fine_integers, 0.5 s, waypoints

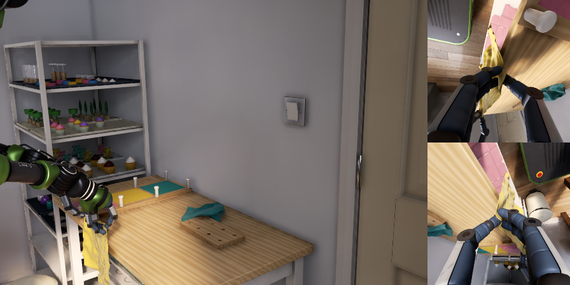R 322 -126 862, 28 30 -91, -90 41 -15, 0, tips 0 -3 145, 12 7 148, -12 11 146. L 323 73 850, 28 -31 -91, 95 25 20, 0, tips 0 7 145, 12 -3 148, -12 -4 147. Base. Camera -134 -1303 1383, 59 78 -21, 80 -60 -3
32246,-12576,86242,-15076,22738,1281,0,0,-319,14538,1151,690,14792,-1151,1058,14614,32325,7265,84982,17067,21193,-920,0,0,744,14549,1151,-269,14797,-1152,-437,14659,0,0,0

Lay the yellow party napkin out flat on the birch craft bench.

34122,-12536,84266,-15250,22935,1558,0,0,277,14315,1151,-133,14466,-1152,685,14454,34127,7343,82894,17304,21374,-1211,0,0,-339,14055,1152,821,14277,-1151,371,14332,-2,1,0
